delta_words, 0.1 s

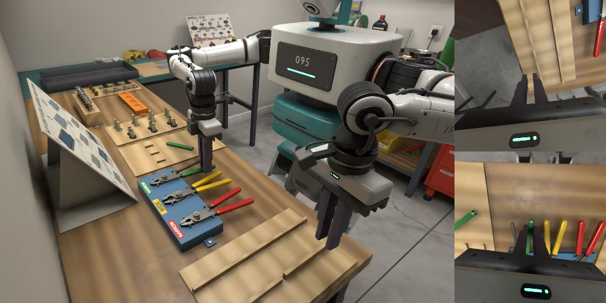R -61 479 687, 0 100 0, 47 0 -88, 14. L 189 408 357, 0 100 0, -47 0 88, 15. Base. Camera 521, 0 53 85, 100 -1 0

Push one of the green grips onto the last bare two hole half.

R left 5 near 3 tipaway 0 close 14 L right 0 B500500500
